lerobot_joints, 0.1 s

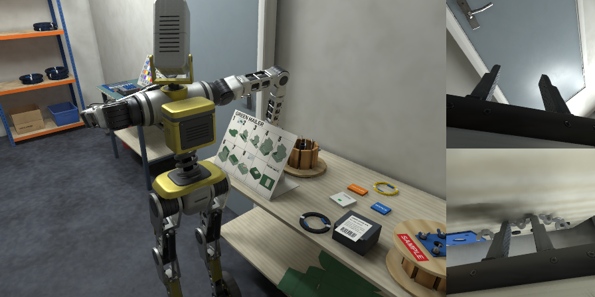R joints 33 100 -109 97 -1 -38 158, 132 -687 818, 17 -65 -74, 97 25 0, 33. L joints 72 10 -79 114 3 -42 34, 405 -205 1205, 50 -87 0, 71 41 57, 62. Torso joints 473. Base. Camera -1032 486 1620, 74 -49 -46, -56 -83 -2
{"right_j1.pos": 33.3, "right_j2.pos": 100.1, "right_j3.pos": -108.9, "right_j4.pos": 96.9, "right_j5.pos": -1.0, "right_j6.pos": -37.9, "right_j7.pos": 157.5, "right_grip.pos": 30, "left_j1.pos": 72.1, "left_j2.pos": 10.1, "left_j3.pos": -78.7, "left_j4.pos": 113.8, "left_j5.pos": 2.7, "left_j6.pos": -42.1, "left_j7.pos": 33.7, "left_grip.pos": 57, "t1.pos": 472.7, "forward.pos": 0.0, "left.pos": 0.0, "turn_left.pos": 0.0}

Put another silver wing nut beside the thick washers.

{"right_j1.pos": 33.3, "right_j2.pos": 101.2, "right_j3.pos": -108.3, "right_j4.pos": 97.9, "right_j5.pos": -0.5, "right_j6.pos": -37.9, "right_j7.pos": 156.5, "right_grip.pos": 0, "left_j1.pos": 72.1, "left_j2.pos": 10.1, "left_j3.pos": -78.7, "left_j4.pos": 113.8, "left_j5.pos": 2.7, "left_j6.pos": -42.0, "left_j7.pos": 33.7, "left_grip.pos": 57, "t1.pos": 472.8, "forward.pos": 0.0, "left.pos": 0.0, "turn_left.pos": 0.0}
